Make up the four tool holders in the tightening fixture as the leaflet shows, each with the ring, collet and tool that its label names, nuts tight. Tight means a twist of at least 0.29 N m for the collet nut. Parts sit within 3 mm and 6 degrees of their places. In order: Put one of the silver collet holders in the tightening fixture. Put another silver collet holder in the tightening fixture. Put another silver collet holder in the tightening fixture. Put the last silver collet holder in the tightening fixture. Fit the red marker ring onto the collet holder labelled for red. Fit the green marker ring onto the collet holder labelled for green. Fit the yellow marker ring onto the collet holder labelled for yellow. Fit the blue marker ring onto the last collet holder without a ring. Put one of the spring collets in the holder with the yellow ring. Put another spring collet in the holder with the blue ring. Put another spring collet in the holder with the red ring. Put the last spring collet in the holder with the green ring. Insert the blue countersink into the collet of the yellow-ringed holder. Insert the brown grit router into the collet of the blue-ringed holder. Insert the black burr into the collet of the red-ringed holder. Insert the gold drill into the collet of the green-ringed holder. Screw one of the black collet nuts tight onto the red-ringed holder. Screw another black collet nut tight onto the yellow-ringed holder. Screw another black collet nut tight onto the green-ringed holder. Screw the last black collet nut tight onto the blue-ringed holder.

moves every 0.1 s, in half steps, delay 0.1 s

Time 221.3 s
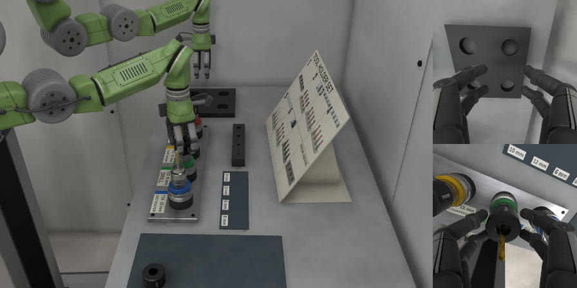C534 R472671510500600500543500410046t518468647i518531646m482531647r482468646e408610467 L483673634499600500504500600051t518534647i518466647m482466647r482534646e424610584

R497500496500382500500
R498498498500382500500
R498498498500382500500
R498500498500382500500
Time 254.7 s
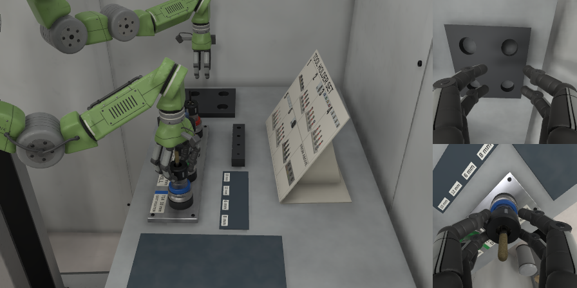C534 R471672482500600500433500425038t518473647i518527647m482527646r482472647e401632458 L483673634499600500504500600051t518534647i518466647m482466647r482534646e424610585

R496498497i500495500
Ri500495500m500501500
R498498498500528500500t500507498i500492497m500492498r500509498
R500500498500574500500t500519494i500478491m500477491r500525492
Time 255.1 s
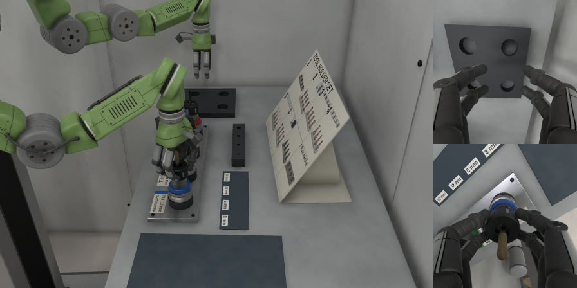C534 R471672482500600500438500422035t518471647i518523647m482523647r482471647e401632458 L483673634499600500504500600051t518534647i518466647m482466647r482534646e424610585

R498500498500608500500t500528488i500466482m500464482r500538483
R497498496500620500500t500526490r500536484
R497498496500622500500t500527489i500463481m500463481r500538482
R499498496500624500500
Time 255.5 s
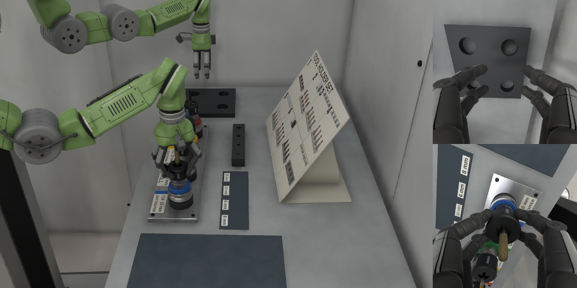C534 R471672483500600500402500478029t519475646i518520646m482521646r482475646e400629458 L483673634499600500504500600051t518534647i518466647m482466647r482534646e424610585

R499498496500622498500t499526489i500463480
R497498496500622498500m500463480
R497498494500622500500
R499498494500622500500e500486500
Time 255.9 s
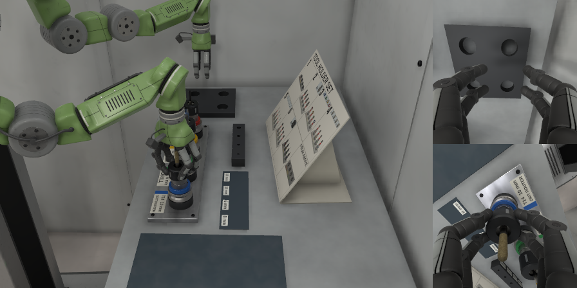C534 R471672483500600500422500563029t519476646i518521646m482521646r482475646e399624457 L483673634499600500504500600051t518534647i518466647m482466647r482534646e424610585

R499498494500622500500
R497498496500622500500e500490500
R497498494500622500500
R497498494500622500500e502496502
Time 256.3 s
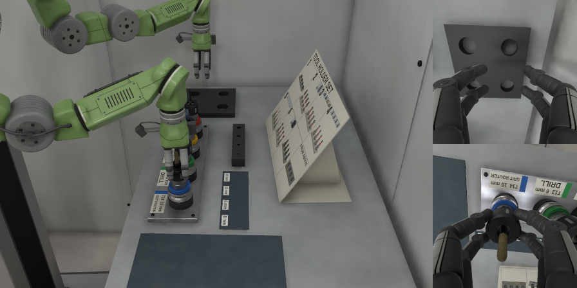C534 R471672483500600500500500600029t519476646i518521646m482521645r482475646e399621457 L483673634499600500504500600051t518534647i518466647m482466647r482534646e424610585

R495498495498622500500e502502502
R495498495498622500500e504502501
R495498495500622500500e504500501
R495498495500622500500e504500501
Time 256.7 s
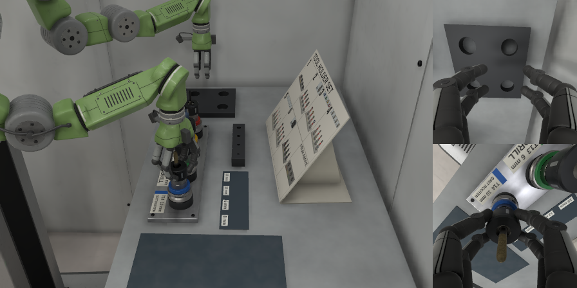C534 R471672483501600500578500563029t519476646i518521646m482521645r482475646e398620457 L483673634499600500504500600051t518534647i518466647m482466647r482534646e424611584

R496498497500622502500e504498501
R496498497500622502500e504498501
R496498497500622500500e502498502
R496498497500620500500e502500502
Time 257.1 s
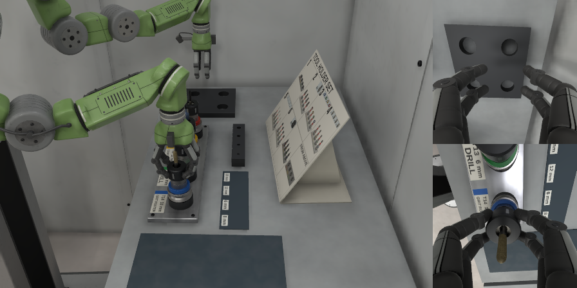C534 R471672482500600500598500479029t519476646i518521646m482521646r482475646e399620457 L483673634499600500504500600051t518534647i518466647m482466647r482534646e424611584

R496498497500598500500t499514495i500480492m500480492r500520493
R496498497500560502500t500501500i500499500m500499500r500501500
R496498499500526502500t500499500i500501500m500501500r500499500
R496498499500508500500t500499500i500501500m500501500r500499500
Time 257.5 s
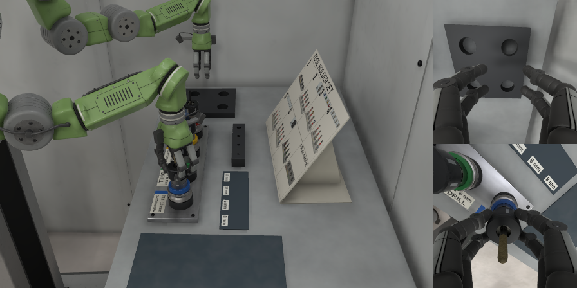C534 R471672482500600500562500421031t519475646i518522646m482522646r482474646e398619457 L483673634499600500504500600051t518534647i518466647m482466647r482534646e424611585

R496500499500474500500t500498500i500501500m500501500r500499500
R496500497500424500500t500498500i500501500m500501500r500498500
R497498496500390500500t500495500i500506500m500507500r500496500
R498498498500380500500t499495500i500506499
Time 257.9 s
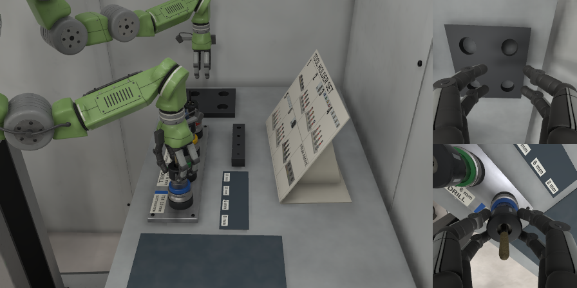C534 R471672482500600500577500436039t519472646i518527647m482524646r482473646e398620457 L483673634499600500504500600051t518534647i518466647m482466647r482534646e424611585

R498500500500378500500t499497500i500505499
R498500498500378500500t499500500i500502500
R500498498500378500500
R498500498500378500500
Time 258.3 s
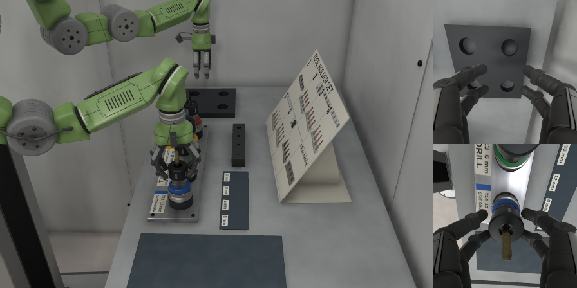C534 R471672482500600500598500519048t518468646i518532646m482531646r482469646e399624457 L483673634499600500504500600051t518534647i518466647m482466647r482534646e424611585

R498500498500378500500
R498500498500378500500i500499500
R500498498500378500500
R498498498500380500500
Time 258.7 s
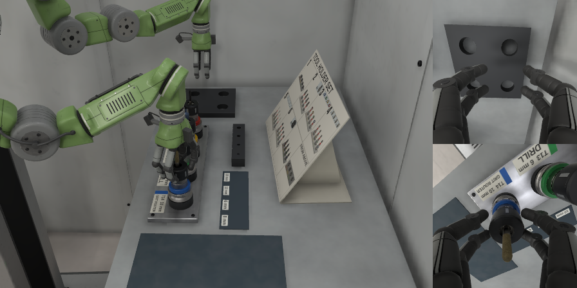C534 R471672482500600500547500588047t518469646i518532646m482531646r482469646e400627458 L483673634499600500504500600051t518534647i518466647m482466647r482534646e424611585

R498498498500380498500
R497500496500378498500
R498500498500378500500e504506501
R498500498498378500500
